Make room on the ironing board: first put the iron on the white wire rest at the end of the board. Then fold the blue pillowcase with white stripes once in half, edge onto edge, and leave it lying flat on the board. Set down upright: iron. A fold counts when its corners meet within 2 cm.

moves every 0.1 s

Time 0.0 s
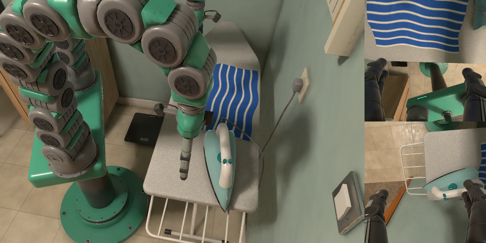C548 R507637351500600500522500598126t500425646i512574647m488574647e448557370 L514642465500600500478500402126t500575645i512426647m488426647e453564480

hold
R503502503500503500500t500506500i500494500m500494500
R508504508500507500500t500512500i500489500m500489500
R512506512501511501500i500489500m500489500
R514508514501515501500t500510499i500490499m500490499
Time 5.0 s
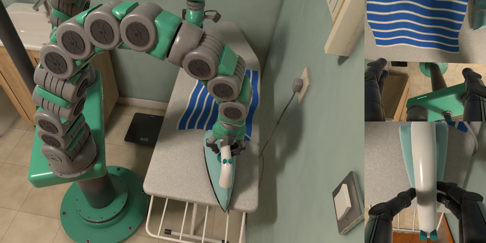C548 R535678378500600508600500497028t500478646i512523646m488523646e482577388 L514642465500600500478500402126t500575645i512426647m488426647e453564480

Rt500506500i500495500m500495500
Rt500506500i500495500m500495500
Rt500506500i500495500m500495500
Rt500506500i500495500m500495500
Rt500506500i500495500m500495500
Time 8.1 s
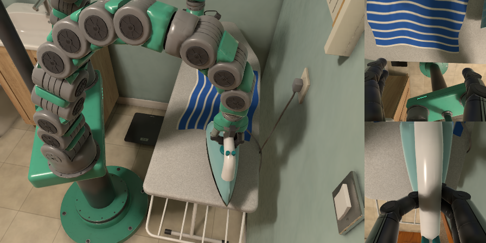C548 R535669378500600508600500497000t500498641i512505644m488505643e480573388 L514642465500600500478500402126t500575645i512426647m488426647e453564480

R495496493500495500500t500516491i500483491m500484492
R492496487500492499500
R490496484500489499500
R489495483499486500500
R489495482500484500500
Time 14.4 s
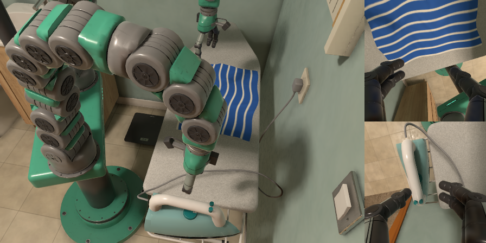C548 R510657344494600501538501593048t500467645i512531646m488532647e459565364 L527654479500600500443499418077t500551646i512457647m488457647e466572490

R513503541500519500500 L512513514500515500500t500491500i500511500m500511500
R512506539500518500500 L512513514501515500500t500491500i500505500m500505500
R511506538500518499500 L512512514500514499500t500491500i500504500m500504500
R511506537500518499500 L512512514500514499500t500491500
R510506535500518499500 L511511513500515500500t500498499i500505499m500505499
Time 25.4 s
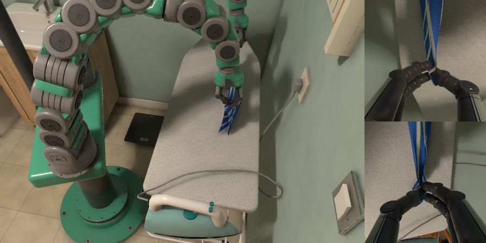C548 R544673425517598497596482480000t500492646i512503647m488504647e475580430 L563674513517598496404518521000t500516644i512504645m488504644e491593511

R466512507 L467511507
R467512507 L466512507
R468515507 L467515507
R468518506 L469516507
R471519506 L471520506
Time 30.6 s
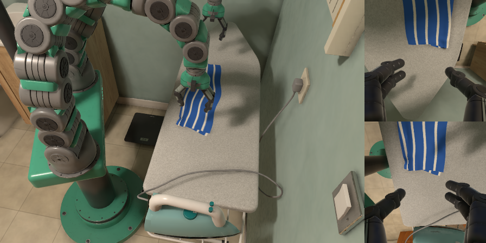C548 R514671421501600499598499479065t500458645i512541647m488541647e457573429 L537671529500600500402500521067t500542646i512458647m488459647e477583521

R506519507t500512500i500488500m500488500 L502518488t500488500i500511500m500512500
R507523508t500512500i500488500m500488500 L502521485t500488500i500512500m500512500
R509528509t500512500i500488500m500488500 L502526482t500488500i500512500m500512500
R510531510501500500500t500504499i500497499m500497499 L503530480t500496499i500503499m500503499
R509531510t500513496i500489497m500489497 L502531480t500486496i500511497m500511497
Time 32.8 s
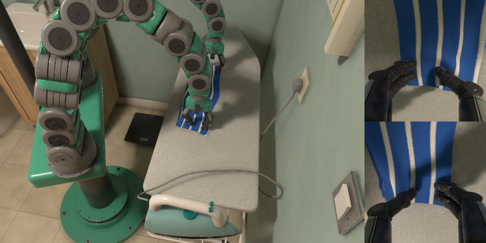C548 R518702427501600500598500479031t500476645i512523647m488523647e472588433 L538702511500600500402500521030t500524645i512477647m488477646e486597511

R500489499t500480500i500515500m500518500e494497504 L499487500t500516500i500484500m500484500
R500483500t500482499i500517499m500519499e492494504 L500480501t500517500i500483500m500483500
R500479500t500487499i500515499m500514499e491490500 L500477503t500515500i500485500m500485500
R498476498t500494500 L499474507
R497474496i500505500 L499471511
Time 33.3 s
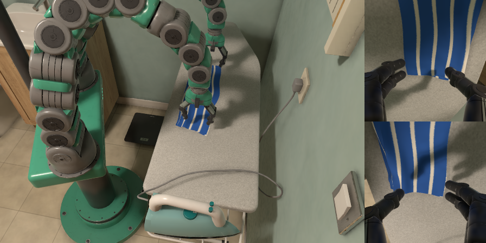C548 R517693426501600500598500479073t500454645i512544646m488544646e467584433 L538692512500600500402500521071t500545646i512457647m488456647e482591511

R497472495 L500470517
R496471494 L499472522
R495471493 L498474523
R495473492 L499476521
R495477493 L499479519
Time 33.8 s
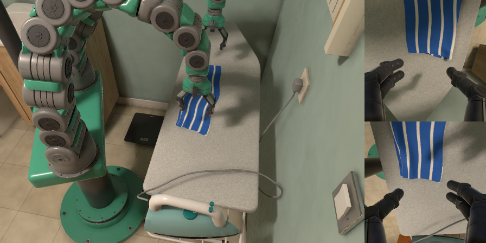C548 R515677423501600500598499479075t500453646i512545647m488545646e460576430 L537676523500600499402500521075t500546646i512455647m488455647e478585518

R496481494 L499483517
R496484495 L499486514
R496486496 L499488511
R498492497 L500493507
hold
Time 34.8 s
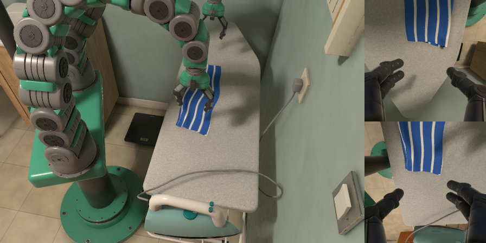C548 R513669420500600500598500479075t500453646i512545647m488545646e456572428 L537669530500600500402500521075t500546646i512455647m488455647e477583521

hold
hold
hold
hold
hold
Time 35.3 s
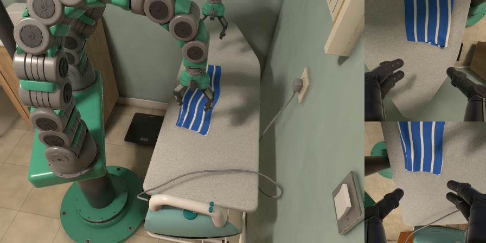C548 R513669420500600500598500479075t500453646i512545647m488545646e456572428 L537669530500600500402500521075t500546646i512455647m488455647e477583521

done
